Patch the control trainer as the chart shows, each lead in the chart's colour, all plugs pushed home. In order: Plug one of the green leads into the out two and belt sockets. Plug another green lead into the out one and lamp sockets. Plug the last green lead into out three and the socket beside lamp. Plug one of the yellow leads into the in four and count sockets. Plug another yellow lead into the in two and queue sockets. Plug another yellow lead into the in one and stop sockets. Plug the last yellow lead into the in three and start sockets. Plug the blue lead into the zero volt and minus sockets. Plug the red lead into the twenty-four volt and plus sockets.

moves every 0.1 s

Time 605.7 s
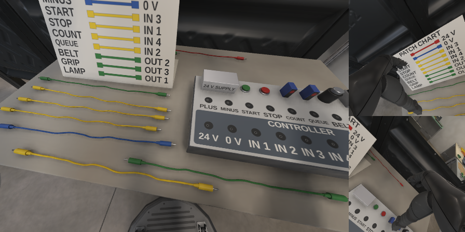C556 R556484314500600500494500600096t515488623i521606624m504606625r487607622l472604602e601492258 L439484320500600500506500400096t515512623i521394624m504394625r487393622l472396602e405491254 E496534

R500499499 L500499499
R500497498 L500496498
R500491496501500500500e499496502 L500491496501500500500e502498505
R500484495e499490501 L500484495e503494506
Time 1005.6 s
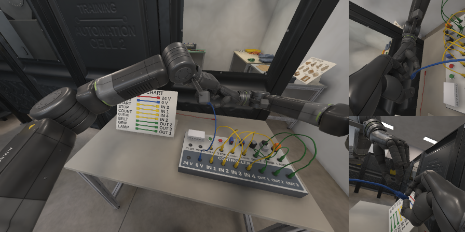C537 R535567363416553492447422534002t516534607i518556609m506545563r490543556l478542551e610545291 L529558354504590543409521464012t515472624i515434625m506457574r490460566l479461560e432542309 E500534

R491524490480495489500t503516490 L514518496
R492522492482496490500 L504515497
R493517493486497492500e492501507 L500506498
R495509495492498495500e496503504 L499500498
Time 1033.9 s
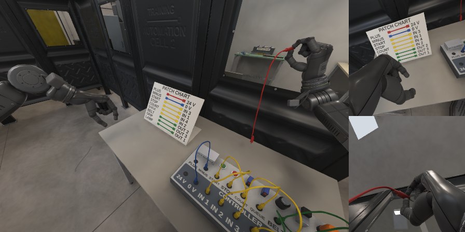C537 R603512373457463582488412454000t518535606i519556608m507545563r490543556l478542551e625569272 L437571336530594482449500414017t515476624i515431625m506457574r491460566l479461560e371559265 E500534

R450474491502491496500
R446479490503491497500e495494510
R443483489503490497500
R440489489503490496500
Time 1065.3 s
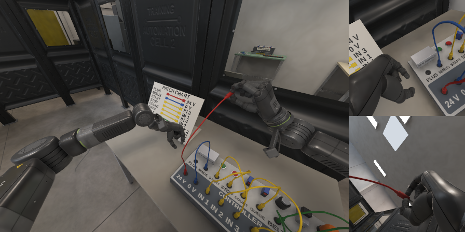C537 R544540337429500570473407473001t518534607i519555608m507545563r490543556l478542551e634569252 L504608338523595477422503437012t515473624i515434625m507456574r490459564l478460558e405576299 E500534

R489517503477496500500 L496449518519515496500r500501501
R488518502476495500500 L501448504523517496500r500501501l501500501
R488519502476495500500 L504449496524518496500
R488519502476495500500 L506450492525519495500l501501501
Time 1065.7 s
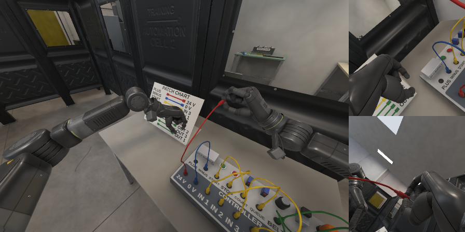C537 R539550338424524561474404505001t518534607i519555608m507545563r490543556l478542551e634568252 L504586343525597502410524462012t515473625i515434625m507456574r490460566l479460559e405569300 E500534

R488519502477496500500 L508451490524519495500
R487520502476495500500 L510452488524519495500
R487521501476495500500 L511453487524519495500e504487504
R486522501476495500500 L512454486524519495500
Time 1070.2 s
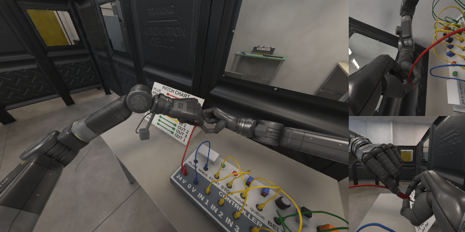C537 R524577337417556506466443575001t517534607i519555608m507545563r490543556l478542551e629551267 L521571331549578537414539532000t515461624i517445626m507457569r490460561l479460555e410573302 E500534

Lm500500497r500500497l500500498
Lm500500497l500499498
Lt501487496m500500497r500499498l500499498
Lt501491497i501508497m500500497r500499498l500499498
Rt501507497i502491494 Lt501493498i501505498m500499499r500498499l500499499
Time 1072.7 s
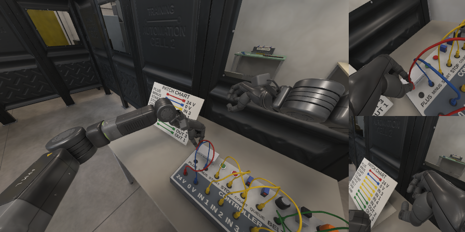C537 R550558347458580542520463591012t517528607i518566608m507544574r490541566l478539560e630546262 L525601333519596480411508455000t515462625i516445626m507456566r489458559l478459553e423574307 E500534

R522522492484489477500 L500543500492494503500
R520521492484486479500 L499534499e502514497
R518519491484485480500 L499519499
R516517491485485482500 L499507500500500500500
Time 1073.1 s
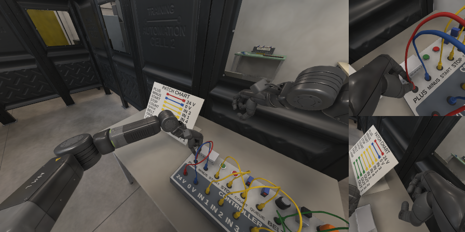C537 R560567343480596519497480598012t517528607i518566608m507544574r490541566l478539560e630544262 L525616333517594471414500449000t515462625i516445626m507456566r489458559l478459553e424580305 E500534

R513514491487486484500e497492504
R510512493490489487500e497495505 L499499499
R505506495494493492500e497495504
Re499499502
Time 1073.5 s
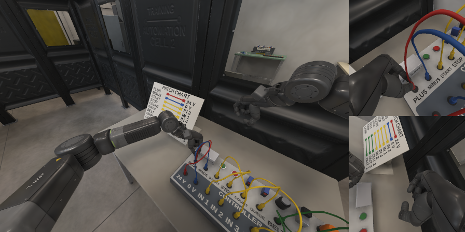C537 R566573340499600500477499597012t517528607i518566608m507544574r490541566l478539560e629543264 L525617333517594471414500449000t515462625i516445626m507456566r489458559l478459553e424580305 E500534

R500499499
hold
hold
L498501499502499497500
L497502499503499495500
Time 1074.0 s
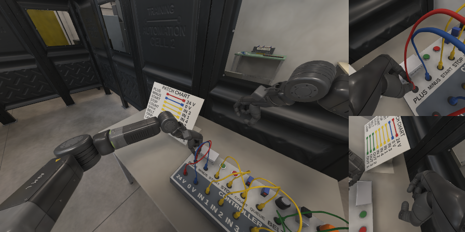C537 R566573340500600500477500597012t517528607i518566608m507544574r490541566l478539560e629542264 L525618333519594472415502448000t515462625i516445626m507456566r489458559l478459553e423580305 E500534

L497504499
L498504499501500498500
L499505500
L499505500
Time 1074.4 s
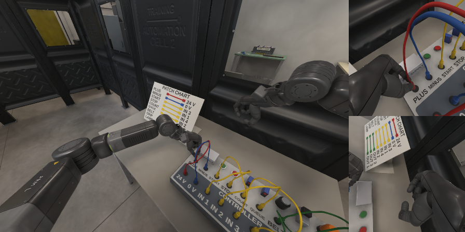C537 R566573340500600500477500597012t517528607i518566608m507544574r490541566l478539560e629542264 L525620334522594474415505448000t515462625i516445626m507456566r489458559l478459553e422582304 E500534

L499505499
L499505498
L499504498
L499503499l501500501
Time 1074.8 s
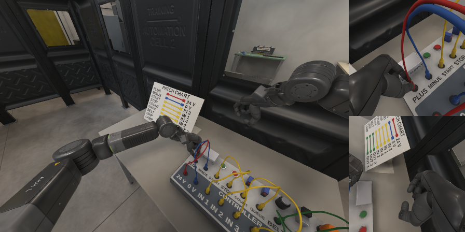C537 R566573340500600500477500597012t517528607i518566608m507544574r490541566l478539560e629542264 L525621334522594474415505448000t515462625i516445626m507456566r489458559l478459553e422583303 E500534

Lt501491497i502508497l501500500
Lt501490497i502509497m500500499r500499499
Lt501489497i502511496m500500498r500499498l500499498
L498502498t501486495i502515494m500500497
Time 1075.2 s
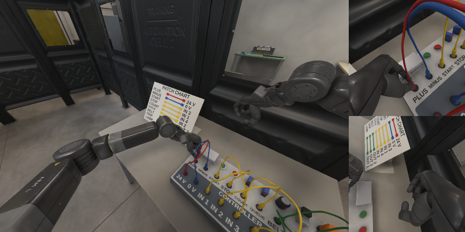C537 R566573340500600500477500597012t517528607i518566608m507544574r490541566l478539560e629542264 L525621334522594474415505448000t515461624i517445626m507456565r490458558l478459552e422584303 E500534

L497505498t501485495i502516494m500499498r500499498
L497508498m500499498l500500499
L497510498
R499499499 L498511499r500500499
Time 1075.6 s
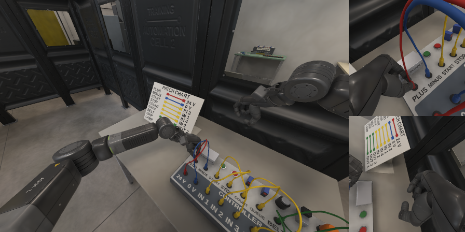C537 R566573340500600500477500597012t517528607i518566608m507544574r490541566l478539560e629542265 L525623334522594474415506448000t515460624i517445626m507455563r490457557l478458551e422584303 E500534

L498512498
L498513498
L497514498
L498511498
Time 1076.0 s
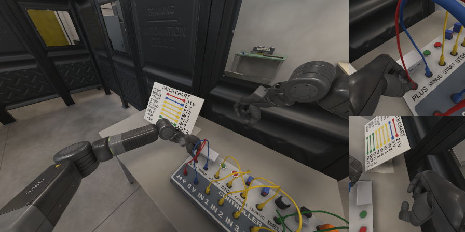C537 R566573340500600500477500597012t517528607i518566608m507544574r490541566l478539560e629542265 L525624334523594474415506448000t516460624i517445626m507455563r490457556l478458551e422586303 E500534

hold
hold
L499505498499502501500t500488496i502513495m500500501
L499500499499504501500t500498498i501504497m500501505r500501504l501501503
L500499500499505501500t499509500i499493499m499502508r500504506l501502507
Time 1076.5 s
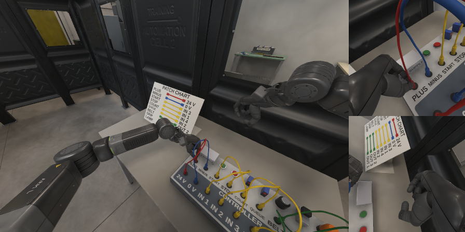C537 R566573340500600500477500597012t517528607i518566608m507544574r490541566l478539560e629542265 L525624334522594473414506449000t516460624i517445626m507455563r490457556l478458551e422585303 E500534

L499497500500504501500t499512500i498490499m499501509r500502505l501502505
L496485504501500500500t499513500i498489500
L492470508501495500500t500508501i499493501m500501503r500500502l500500502
L490454510t500503500i500498500m500500502r500501503e492474506
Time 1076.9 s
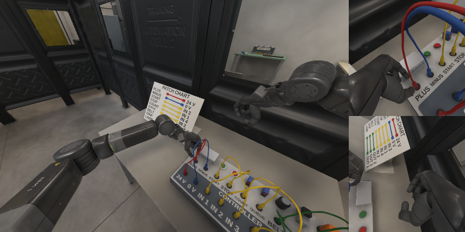C537 R566573340500600500477500597012t517528607i518566608m507544574r490541566l478539560e629542264 L523620336521594473414505450012t515473624i515434625m506456573r490460562l479461557e422583303 E500534

L489446509500497500500r500500502e494469507
L485443507t500499500i500501500r500500502l500500501e492469505
L480445504499498500500e488472502
L469452502499496500500r500500502l501500501
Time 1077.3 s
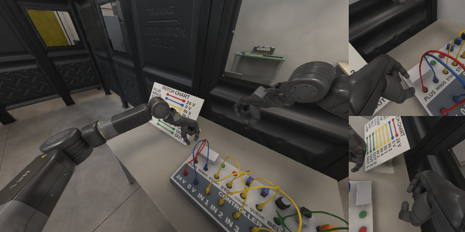C537 R566574340500600500477500597012t517528607i518566608m507544574r490541566l478539560e629542264 L518599339522594474415505447013t515473624i515434625m506456574r490460565l478461559e418572305 E500534

L458461500499494500500
L448471499499492501500
L444478498499491501500
L442483497499491501500
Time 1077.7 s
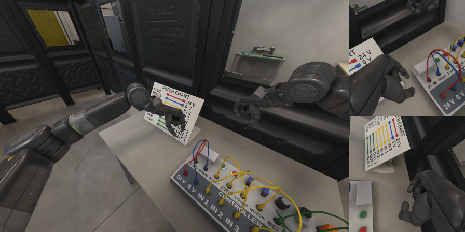C537 R566574340500600500477500597012t517528607i518566608m507544574r490541566l478539560e629542264 L501587339524594475421504439012t515473624i515434625m506456574r490460566l479460559e404566300 E500534

L442485497499491501500e458491474
L442486496499491501500e461491472
L442485497499491501500e463491470
L442485497499491501500e466492469
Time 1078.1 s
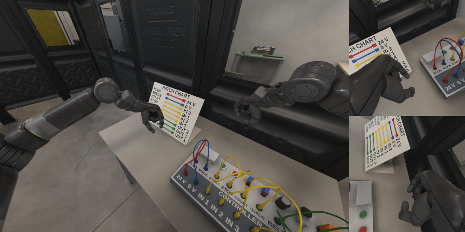C537 R566574340500600500477500597012t517528607i518566608m507544574r490541566l478539560e629542264 L479581338526594478429503429012t515473624i515434625m506456574r490460566l479460559e388563289 E500534

L442485497498491501500
L443485497498491501500
L442485497499491501500
L443486496499491501500
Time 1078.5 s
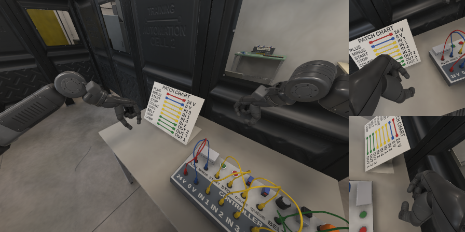C537 R566573340500600500477500597012t517528607i518566608m507544574r490541566l478539560e629542264 L456576337528594479439501421012t515473624i515434625m506456574r490460566l479460559e377560276 E500534

L445486496499491501500
L453488497499492501500
L464490498499494501500
L481494499
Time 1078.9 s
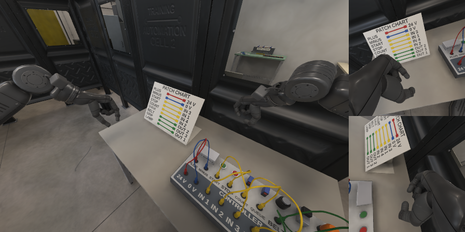C537 R566573340500600500477500597012t517528607i518566608m507544574r490541566l478539560e630542264 L438571336529594481448499415012t515473624i515434625m506456574r490460566l479460559e371559266 E500534

L493497499
hold
hold
hold
hold
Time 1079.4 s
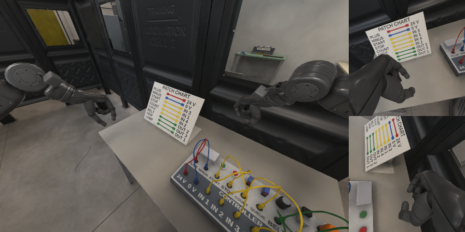C537 R566573340500600500477500597012t517528607i518566608m507544574r490541566l478539560e630542264 L436571336529594481448499415012t515473624i515434625m506456574r490460566l479460559e371559265 E500534

hold
L502499500
hold
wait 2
E499500
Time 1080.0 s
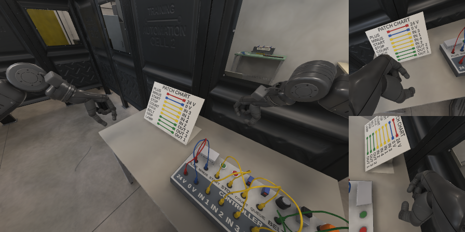C537 R566573340500600500477500597012t517528607i518566608m507544574r490541566l478539560e630542264 L437571336529594481448499415012t515473624i515434625m506456574r490460566l479460559e371559266 E500534

E484502
E457506
E422510
E390515
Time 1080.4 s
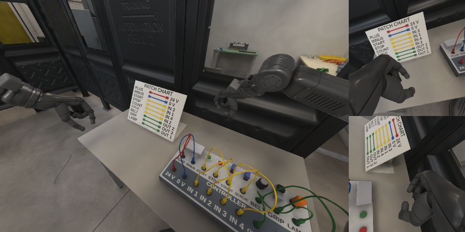C539 R543573351500600500458500591012t517528607i518566608m507544574r490541566l478539560e620542289 L417570321532594487466499406012t515473624i515434625m506456574r490460566l479460559e366558240 E489536

E367518
E355520
E355520
E369518
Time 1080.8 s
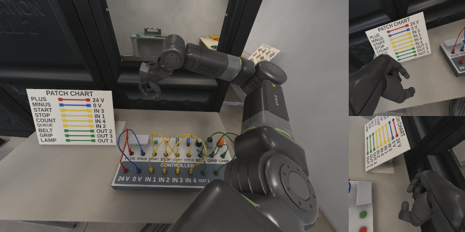C543 R467571354500600500414500552012t517528607i518566608m507544574r490541566l478539560e565540347 L379569259534594507525499403012t515473624i515434625m506456574r490460566l479460559e383557163 E454541

E397514
E433509
hold
hold
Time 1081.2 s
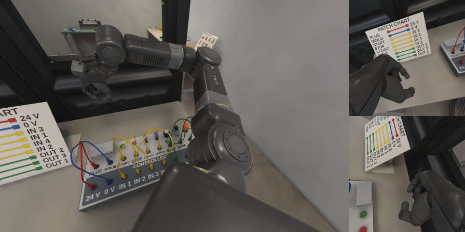C544 R432571340500600500403500525012t517528607i518566608m507544574r490541566l478539560e528540361 L375568223530594517552499414012t515473624i515434625m506456574r490460566l479460559e407556132 E437543

hold
hold
hold
hold
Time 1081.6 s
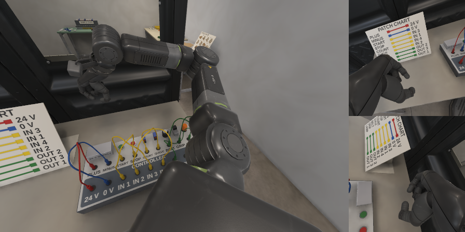C544 R431571339500600500403500524012t517528607i518566608m507544574r490541566l478539560e527540361 L375568222530594517552499415012t515473624i515434625m506456574r490460566l479460559e408556132 E437543

hold
hold
hold
hold
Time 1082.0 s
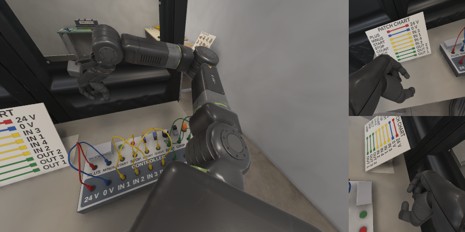C544 R431571339500600500403500524012t517528607i518566608m507544574r490541566l478539560e527540361 L375568222530594517552499415012t515473624i515434625m506456574r490460566l479460559e408556132 E437543

done
